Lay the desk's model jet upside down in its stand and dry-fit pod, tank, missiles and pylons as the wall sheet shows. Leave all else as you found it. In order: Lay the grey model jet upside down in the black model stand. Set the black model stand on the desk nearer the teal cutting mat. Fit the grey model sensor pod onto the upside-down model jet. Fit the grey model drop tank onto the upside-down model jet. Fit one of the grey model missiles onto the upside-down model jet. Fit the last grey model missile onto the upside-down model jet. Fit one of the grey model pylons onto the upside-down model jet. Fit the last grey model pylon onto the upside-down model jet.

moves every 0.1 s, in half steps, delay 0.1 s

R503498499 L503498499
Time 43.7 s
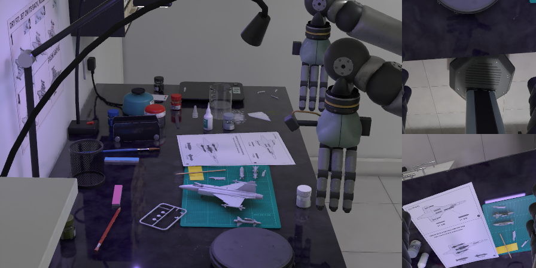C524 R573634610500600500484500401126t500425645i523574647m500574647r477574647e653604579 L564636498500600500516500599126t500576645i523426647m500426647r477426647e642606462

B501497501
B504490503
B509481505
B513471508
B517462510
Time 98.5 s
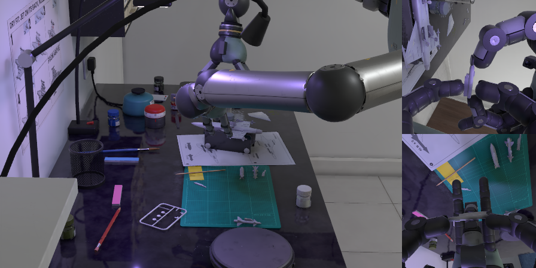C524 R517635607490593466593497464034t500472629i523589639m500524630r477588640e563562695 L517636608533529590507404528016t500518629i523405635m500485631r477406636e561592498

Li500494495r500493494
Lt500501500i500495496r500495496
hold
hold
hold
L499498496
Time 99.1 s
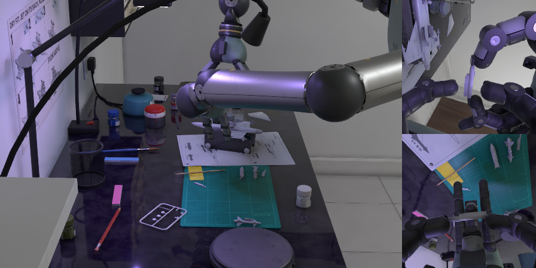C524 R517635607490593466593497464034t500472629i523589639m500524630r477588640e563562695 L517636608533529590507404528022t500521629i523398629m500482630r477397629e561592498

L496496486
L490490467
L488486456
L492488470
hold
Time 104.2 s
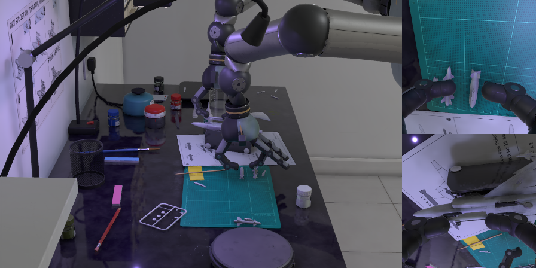C524 R513664639495596474596497471034t500472629i523589639m500524630r477588640e568574708 L530675586514599499401514506025t500522629i523398629m500480631r477398629e552572527

R502504501499500497500
R500504500496500492500
R501504498497500490500
R501502498498500489500
R501502498498500489500
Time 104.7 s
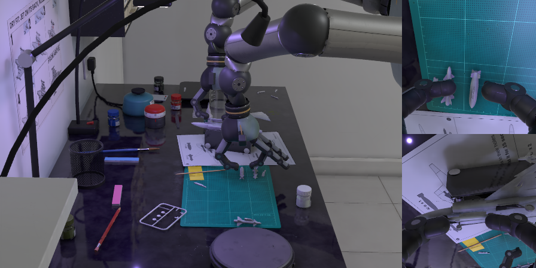C524 R513665640501596472595491471034t500472629i523589639m500524630r477588640e567575707 L530675586514599499401514506025t500522629i523398629m500480631r477398629e552572527

R501504498497500490500
R500504500497500490500
R499502502499500491500
R500502500499500496500
R501502498
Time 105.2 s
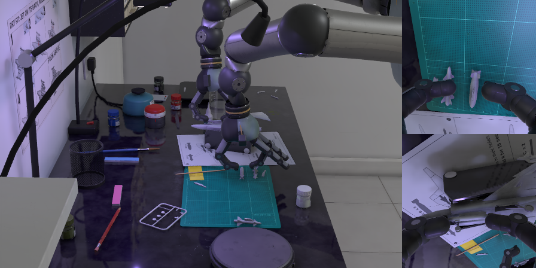C524 R513666640510595470594482472034t500472629i523589639m500524630r477588640e565576703 L530675586514599499401514506025t500522629i523398629m500480631r477398629e552572527

R503502499
hold
R503500499
R503502499
hold
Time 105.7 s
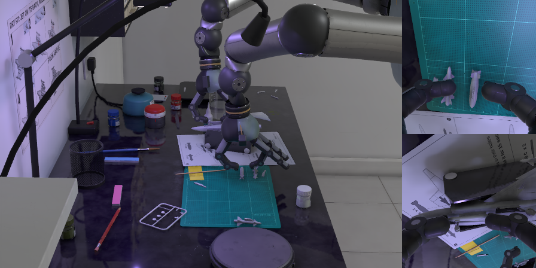C524 R513667640510595470594481472034t500472629i523589639m500524630r477588640e565576703 L530675586514599499401514506025t500522629i523398629m500480631r477398629e552572527

R503498499
hold
hold
hold
hold
hold
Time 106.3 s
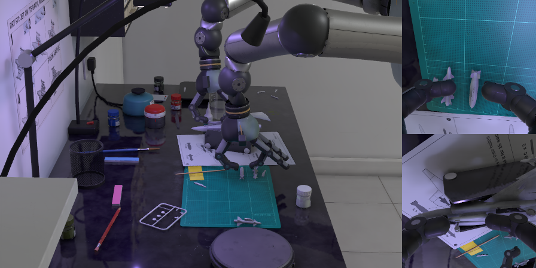C524 R513667640510595470594481472034t500472629i523589639m500524630r477588640e565576703 L530675586514599499401514506025t500522629i523398629m500480631r477398629e552572527

hold
R504496499503500510500
R507492498506498519500t500502499m500498499 Lt500498500m500502500
R508490496507498523500t500501500m500499500 L503504499500502500500t500499500m500501500
R507490498505500521500t500499500m500501500 L500510500500504500500t500497499i500502502m500503499r500501501
R504492499504500512500 L498518499500506500500t500499500i500500499m500501500r500500499
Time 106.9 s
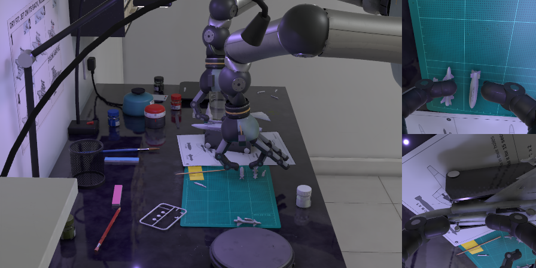C524 R514666639497596474596495472034t500472629i523589639m500524631r477588640e568575709 L530676586514599499401514507023t500521629i523398629m500481630r477398629e552573528

Rt500498500m500501500 L496522499500508500500t500501500
Rt500498500m500502500 L498522499t500499499i500501501m500503499r500501501
R503496497t500496500i500503498m500505500r500503498 L501514498t500499500i500497498m500501500r500498498
R503484497t500497500i500508495m500505500r500508494 L503506499t500499500m500501500
R503468497i500510493m500504500r500511492 Lt500498500i500499499m500502500r500499499
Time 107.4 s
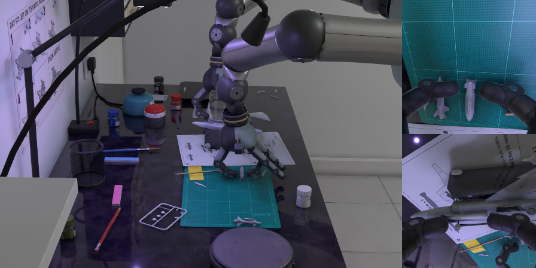C524 R514665640494597475596499472041t500469629i523590638m500527631r477590639e569574709 L529681586514599499402514511019t500520628i523400632m500483630r477400632e551576530

R503446499i500509493r500510493 Lt500501500i500498498m500500501r500497497
R502432501i500506495r500507495 Lt500498499i500499499m500503499r500498498
R503450499 Lt500499500i500497497m500500501r500496497
Ri500502498r500501499 Li500496496r500497498
R503498499 Lr500496496
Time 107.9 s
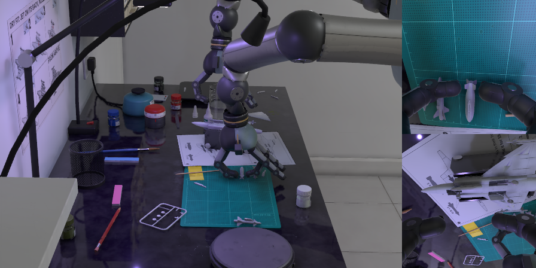C524 R514653640494597475596499472045t500468629i523601630m500530631r477602630e570569710 L530681587514599499402514511016t500518628i523401632m500484630r477400632e551576530

Ri500501499 Li500497498r500498498
Rr500502498
Li500497497r500496497
hold
R503498499 Li500499499r500498498
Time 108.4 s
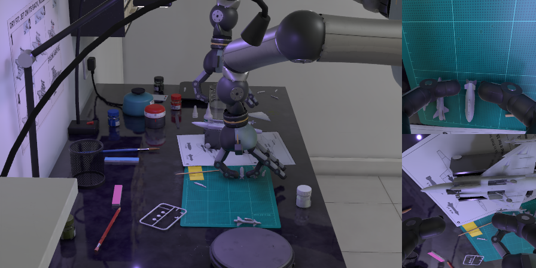C524 R514653640494597475596499472045t500467629i523603629m500530631r477601631e570569710 L530681587514599499402514511017t500518629i523398629m500484631r477398630e551576530

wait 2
R503498499 L503500499
hold
L503502499
L503502499
Lt500497500m500504499
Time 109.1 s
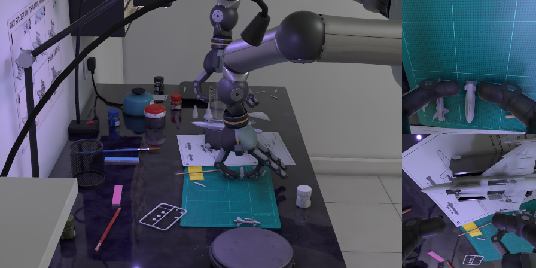C524 R514653640494597475596499472045t500467629i523603629m500530631r477601631e570569710 L530682587514599499402514511017t500518629i523397629m500484631r477397629e551576530

Lt500495500m500506499
Lm500505500
Lt500496500m500505500
L503500499t500501500m500501499
Lt500499499i500504504m500504497r500504504
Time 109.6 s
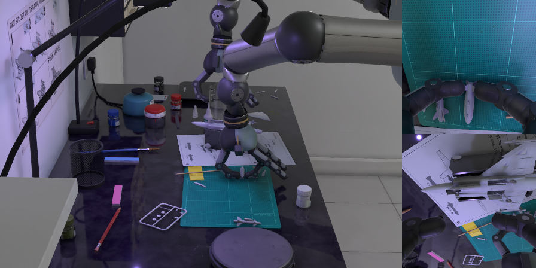C524 R514653640494597475596499472045t500467629i523603629m500530631r477601631e570569710 L530682587514599499402514511008t500514629i523397629m500489631r477397629e551576530

L503502499i500506505r500506505
Lt500497499i500506505m500505498r500506505
Lt500498499i500506505r500506505
Li500506505r500506505
L503502499i500506505r500506505
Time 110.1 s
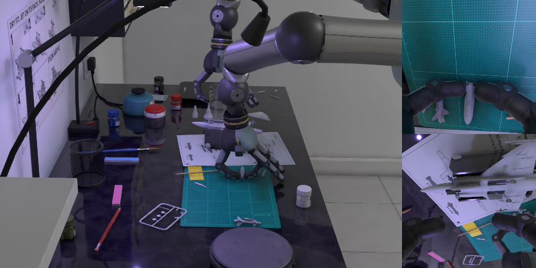C524 R514653640494597475596499472045t500467629i523603629m500530631r477601631e570569710 L530682587514599499402514511007t500514628i523405636m500489630r477405636e551576530

Li500502502r500503502
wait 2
Lr500502501
hold
Li500499499r500503502
Lr500504502
hold
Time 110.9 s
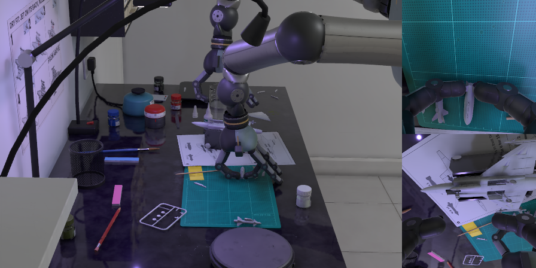C524 R514653640494597475596499472045t500467629i523603629m500530631r477601631e570569710 L530682587514599499402514511007t500514628i523411640m500489630r477412640e551576530

L503494499
L503488499r500502501
R503498499 L501476498
L503460497
L505462498t500497500m500503499
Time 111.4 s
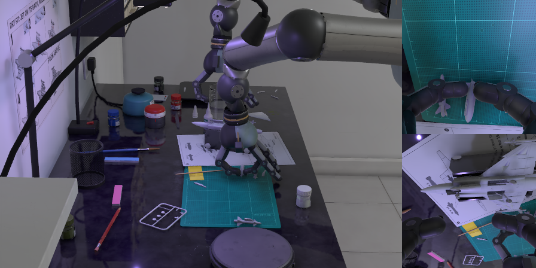C524 R514653640494597475596499472045t500467629i523603629m500530631r477601631e570569710 L530677587514599499402514511005t500514628i523412640m500492629r477415642e552573529

L503480497
hold
Lm500505498
hold
R503494492497502497500t500506500m500496500r500502498 L502488501
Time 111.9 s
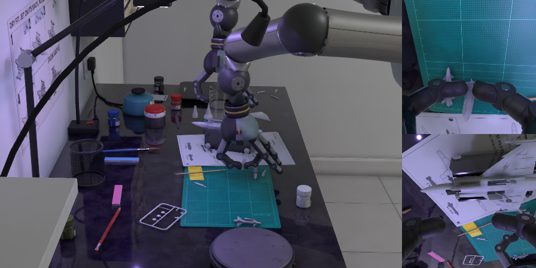C524 R514653640494597475596499472045t500467629i523603629m500530631r477601631e570569710 L530675586514599499402514511004t500513629i523412640m500492631r477415642e552572528

R505484480492504493500t500507500m500495500 L499472502t500497499
R505478474489504488500m500495500 L497462501507506509500
R503478473488506485500t500504500m500495500 L494462498518514521500
R502478471488506487500t500503500m500495500 L492464497528520529500
R504478470488504487500m500495500 L492466499531522532500
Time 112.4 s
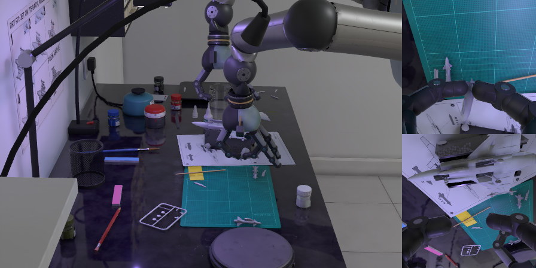C524 R515648634503594466594486468031t500474629i523603629m500523631r477600632e568569707 L528666587501600510402499520003t500512629i523412640m500492631r477415642e555567517

R504478470488504487500t500503500m500497500 L494468500529522533500
R502478471488506487500t500503500 L493468502527522533500
R500478475488506487500t500501499i500499501m500497499r500502498 L491468501525522536500
R502480475488504487500i500500501m500499500r500503497 L492470499525520538500e538510427
R505480474488504485500 L492470499523520538500
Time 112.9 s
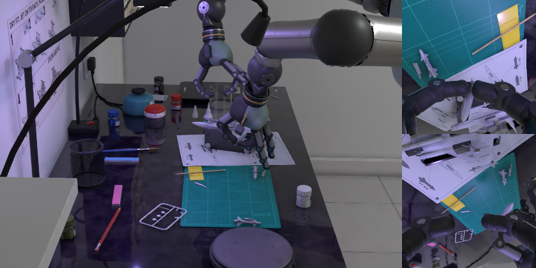C524 R515642626512588455590470467025t500477629i523603629m500519630r477599632e566570704 L525658588474589536415461535003t500512629i523412640m500491631r477415642e564568495

R503478473488504485500t500502500m500501500 L491470501522520540500
R501476473488504485500m500501500r500503497 L491474501522518541500
R502478471490504486500i500501499 L492474499520516541500
R502478469490504486500t500501500r500503498 L494472500519514543500
R502476471488504485500 L496472501518514545500
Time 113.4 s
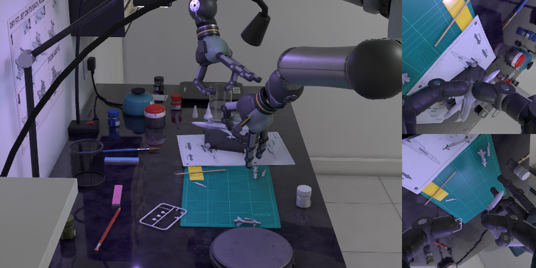C524 R515636618522581445583455467024t500478629i523601631m500520630r477599632e563571699 L521650589451566557443426536003t500512629i523412640m500491631r477415642e576578478

R503476473489504483500i500502498r500503497 L493472502516512544500
R504478476491504484500 L490472503516510546500
R505480474490504486500 L490474503515508548500e525552483
R505480474488504485500 L492474506515506548500
R505482474488504485500 L491472507515506548500
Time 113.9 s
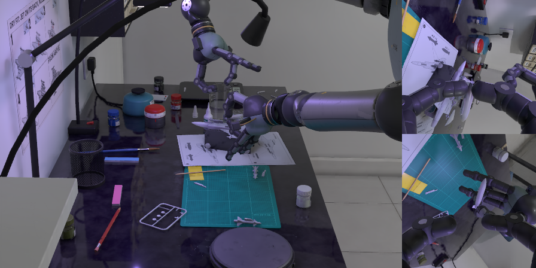C524 R516630610531571437574440469024t500478629i523601631m500520630r477602629e560573695 L518642590435532569483406528003t500512629i523412640m500491631r477415642e585591470

R508486471490502486500 L487472506513502549500
R511498468491502488500 L487472506512500551500
R516516465496502494500 L487472506512500551500
R516520474 L492478506510500537500
R511510487 L498488506506500519500
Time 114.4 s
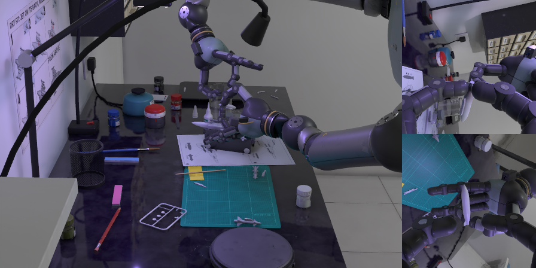C524 R519631602536565433568432471024t500478629i523601631m500520630r477602629e558578692 L514634590429497571523405519003t500512629i523412640m500491631r477415642e584605474

hold
hold
L503500503502500501500
hold
hold
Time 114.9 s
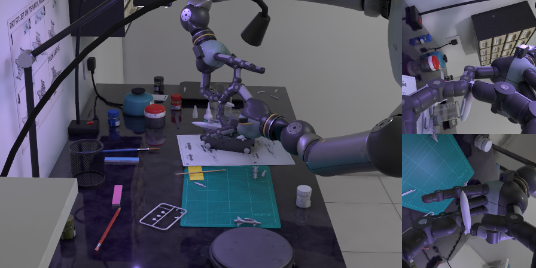C524 R519632601536565432568433471024t500478629i523601631m500520630r477602629e558579692 L514634591430494571526405517003t500512629i523412640m500491631r477415642e584606475

R502498501
hold
L503498503
hold
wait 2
R506510494502502507500
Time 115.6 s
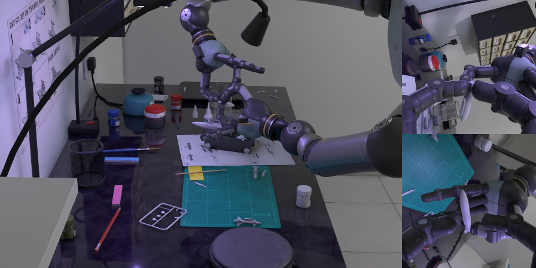C524 R519632601536565432568433471024t500478629i523601631m500520630r477602629e558579692 L514634591430494571526405517003t500512629i523412640m500491631r477415642e584607475

R511518487501504515500
R511518487499506515500
R510514491499504508500
R510510491501502504500
R508508490 L500498500
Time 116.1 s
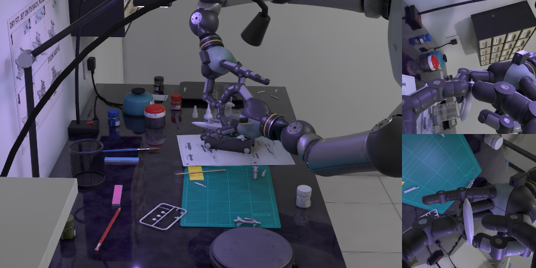C524 R521636598527568432573439469024t500478629i523601631m500520630r477602629e560583696 L514634591430494571526405517003t500512629i523412640m500491631r477415642e584606475

R505504493
hold
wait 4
R503498503
hold
hold
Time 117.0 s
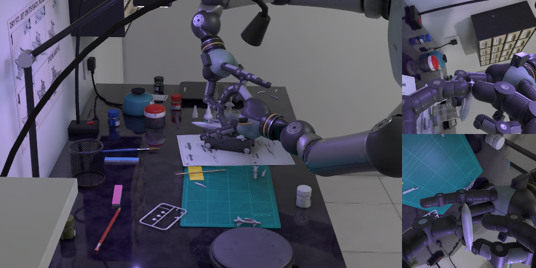C524 R521637597527568432573440468024t500478629i523601631m500520630r477602629e560584696 L514634591430494571526405517003t500512629i523412640m500491631r477415642e583606475

hold
R500500500
R501500498
hold
hold
R502498501t500502500i500502498m500498500
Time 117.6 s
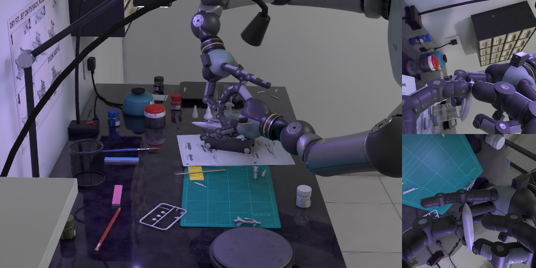C524 R521637597527568432573440468024t500479629i523601631m500520630r477602629e560584696 L514634591430494571526405517003t500512629i523412640m500491631r477415642e583606475

Rt500505500m500495500
hold
Rt500504500m500495500
Rt500503500m500495500
Rt500503500m500495500
Rt500503500m500495500
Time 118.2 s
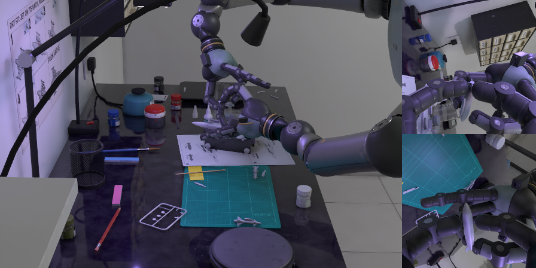C524 R521637597527568432573440468011t500484629i523600631m500512630r477602629e560584696 L514634591430494571526405517003t500512629i523412640m500491631r477415642e583606475

Rt500504500m500495500
Rt500504499m500495500
Rt500505499m500499500
Rt500501498i500502498m500498498r500499501
Rt500502497i500499501m500495496r500495504
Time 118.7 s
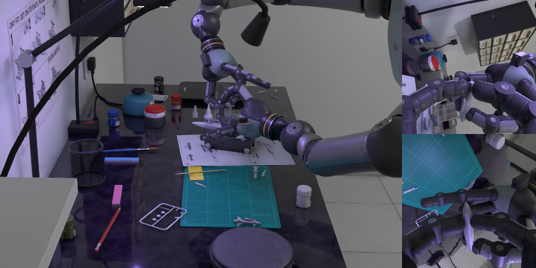C524 R521637597527568432573440468004t500487629i523600631m500509631r477602629e560584696 L514634591430494571526405517003t500512629i523412640m500491631r477415642e583606475

Rt500501498i500496503r500494505
Rt500503499i500494504m500494498r500494505
Ri500495504r500494505
Ri500493505r500493505
Ri500493504m500495497r500493505
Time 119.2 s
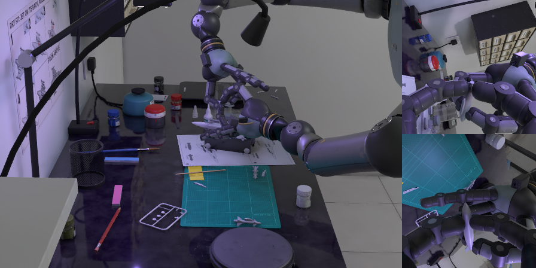C524 R521637597527568432573440468003t500487629i523593637m500508631r477593637e560584696 L514634591430494571526405517003t500512629i523412640m500491631r477415642e583606475

Ri500496503r500493504
Ri500496502r500494504 Lt500500499m500501498r500496498
Ri500496502r500495503 Lt500506500i500490493m500494499r500488492
Ri500499501r500495502 Lt500509501m500489500r500487491
Ri500497501r500498501 Lt500510502m500489500r500487490
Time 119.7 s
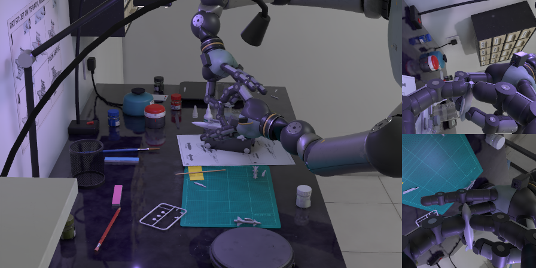C524 R521637597527568432573440468003t500487629i523587641m500508631r477584642e560584696 L514633591430494571526405517011t500516628i523407637m500487630r477406636e583606475

Ri500498501r500498501 Lt500508501m500492500r500491493
Ri500500499 Lt500504500i500496497m500497500r500495496
Ri500498501 Lt500501499i500496497
L503498499i500496497
L508498496i500496496
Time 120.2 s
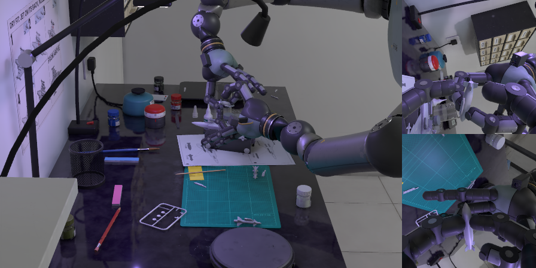C524 R521637597527568432573440468003t500487629i523584642m500508631r477583643e560584696 L514633591430494571526405517025t500522628i523401632m500480631r477398629e584606475

L514500490e505492493
L528502476
L537502466
L528502476
L512500491
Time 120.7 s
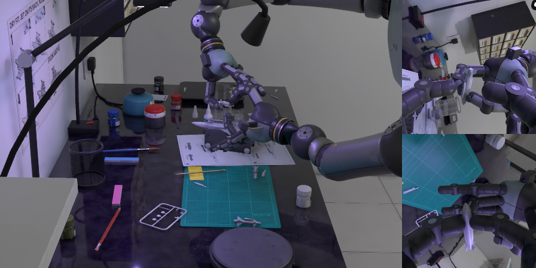C524 R521637597527568432573440468003t500487629i523582643m500508631r477583643e560584696 L520634585429494571526405518025t500522628i523398629m500480631r477398629e589605470

hold
L501498503
R501498503499498502500 L503498503499500497500t500499501m500502500
R500500511502490511500 L508506503495500483500t500499500m500502499
R502504520505480521500 L513516506492502468500t500497499i500504503m500505498r500505504
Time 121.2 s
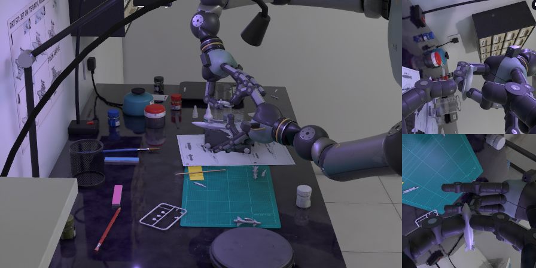C524 R520638598527569433576442471003t500487629i523582643m500508631r477583643e560583696 L521635585429499571521404519023t500521629i523398629m500481630r477398629e590603469

R503506522506476525500 L515520505490502461500t500501500i500499500m500501500r500500499
R502506524505476527500 L513520505489502458500t500498499i500501501m500503499r500501501
R504506525506474525500 L513520505489498458500t500500501i500498499m500499501r500497498
R504508525506474525500e501468498 L513520505489496458500t500499501e482452502
R502508524507474523500 L515518505489496458500
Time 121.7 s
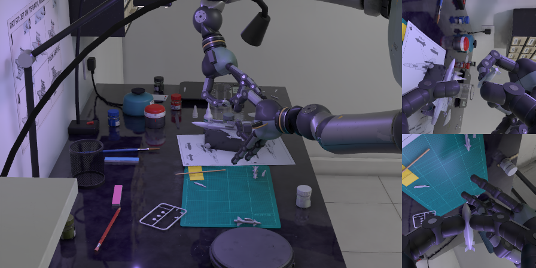C524 R521640604524579443593464489003t500487629i523582643m500508631r477583643e561575696 L524642587435531569483405527020t500520629i523397629m500483630r477397629e590592467

R504508525507474523500 L513516505487496459500
R505508523507472523500 L513518506487494459500
R504508525507472522500 L513520506486492461500
R502510524508472520500t500502499m500494496 L514520507486490461500
R502510524508470520500 L515520505484488461500
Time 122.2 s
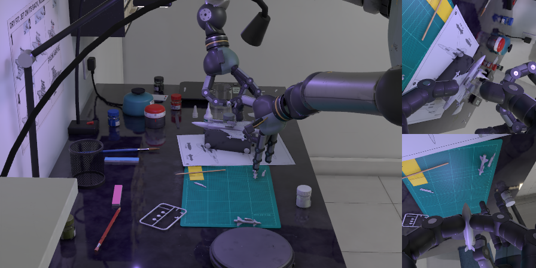C524 R521643611520587454598485513003t500487629i523582643m500508631r477583643e562569696 L528648588448560560448421534020t500520629i523397629m500482630r477397629e581580473

R502508524508470520500 L513520505484486461500e445446559
R502506524508470520500 L513520506483486462500
R504506525509470518500 L512520508482486462500
R503506522509470516500 L512522508481484464500
R501510522509470516500 L510522508480482466500
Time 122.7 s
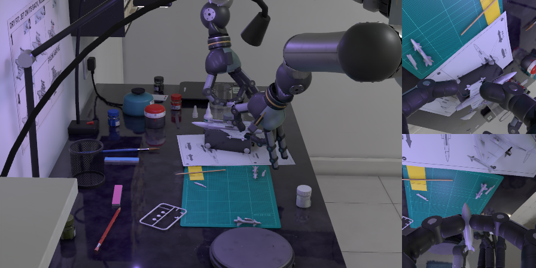C524 R521646618516593466591499540003t500487629i523582643m500508631r477583643e562564695 L531655589467584543420451535020t500520629i523397629m500482630r477397629e568568489

R501510522509468516500 L512522508480482466500
R502508524509468516500 L512522508480482467500
R502506526510470514500 L513522506479482469500
R502506526511468512500 L514520509479482469500
R502508526512468513500 L514520509476482471500e472492581
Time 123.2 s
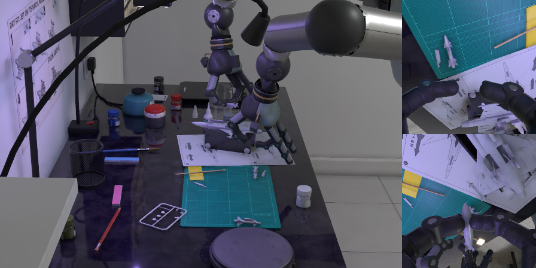C524 R521649625511597479575506566003t500487629i523582643m500508631r477583643e563560693 L535661591490597521405484526020t500520629i523397629m500482630r477397629e558565508

R502508524512468513500 L513522506474480472500
R503510522511466510500 L511522506475480474500
R503508522512466508500 L511528506478484478500
R503508522512466508500 L511534506481486481500
R504508520512468508500e498484482 L508542503489492490500
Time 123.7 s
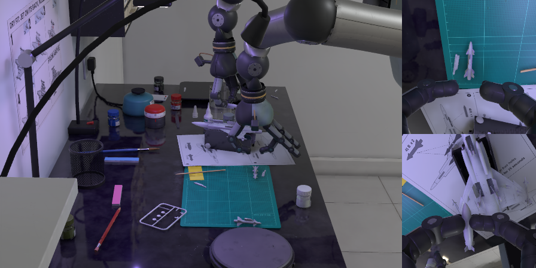C524 R520652632506600492549504587003t500487629i523582643m500508631r477583643e563556691 L538669592511599500401511510020t500520629i523397629m500482630r477397629e553567528

R504510518513468506500e496484480 L504542499
R504516514511472506500 L503526497500500500500
R502524511509480505500 L503508499
R501532509506490502500
R502538505
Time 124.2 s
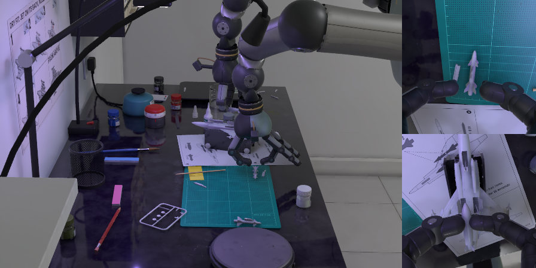C524 R521657636502600502529498596003t500487629i523582643m500508631r477583643e562555688 L538675592513599499401513509020t500520629i523397629m500482630r477397629e552571531

R502526501
R503506499499500502500
hold
hold
hold
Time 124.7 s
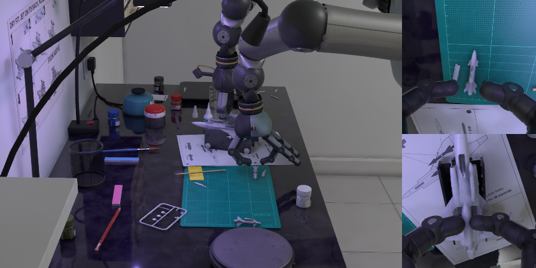C524 R521661637502600502529498596003t500487629i523582643m500508631r477583643e561557688 L538675592513599499401513509020t500520629i523397629m500482630r477397629e552571531

R500498500
hold
L501498496
hold
hold
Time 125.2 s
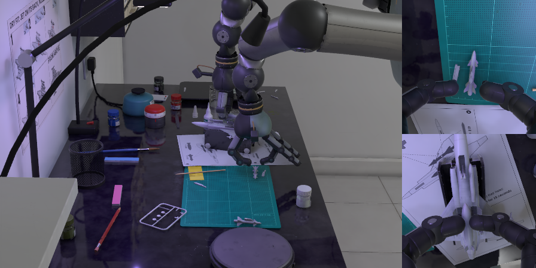C524 R520661637502600502529498596003t500487629i523582643m500508631r477583643e561557688 L538675592513599499401513509020t500520629i523397629m500482630r477397629e552571530

L502500501
hold
R503502499
R505508498499500502500
R505512498
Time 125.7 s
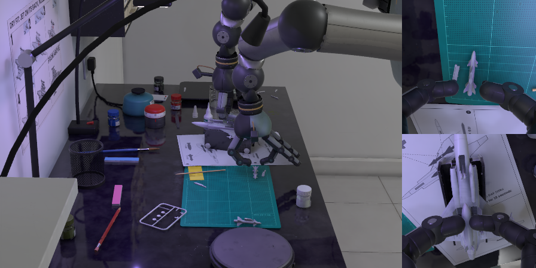C524 R521662636501600501529498596003t500487629i523582643m500508631r477583643e561557688 L538675592513599499401513509020t500520629i523397629m500482630r477397629e552571531

R504512499 L503498499
R503508499
hold
hold
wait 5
R501498498497500501500
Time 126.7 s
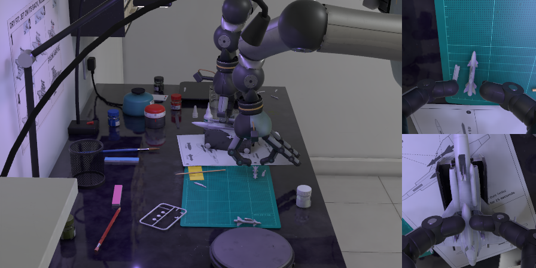C524 R521664636501600501529498596003t500487629i523582643m500508631r477583643e561558688 L538675592513599499401513509020t500520629i523397629m500482630r477397629e552571530

R498502499495500502500
R500504500
R502504501
R503504499
R503504499
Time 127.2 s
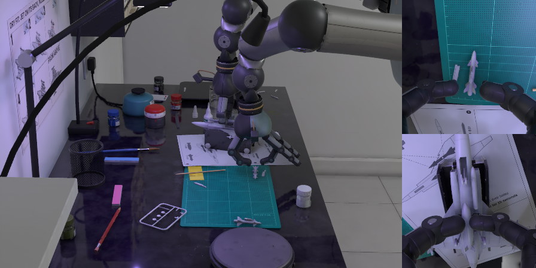C524 R520665636500600499529501596003t500487629i523582643m500508631r477583643e561560690 L538675592513599499401513509020t500520629i523397629m500482630r477397629e552571530

R503504499
hold
R503500499
hold
hold
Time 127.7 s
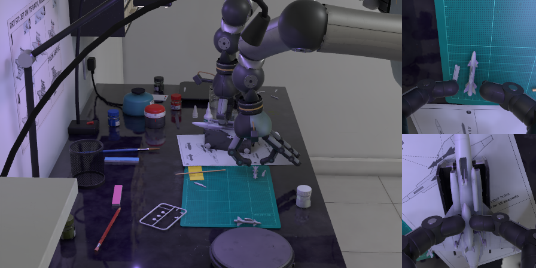C524 R520666636500600499529501596003t500487629i523582643m500508630r477583643e561560690 L538675592513599499401513509020t500520629i523397629m500482630r477397629e552571530

hold
R503498499
R503496499t500501500m500495497 Lt500498500m500501501
Rm500498499 L503504499t500499499m500501500
R503496499t500499500m500501500 L503510499t500497498i500502501m500504498r500502501
L500520500t500499500i500500499m500502500r500500499
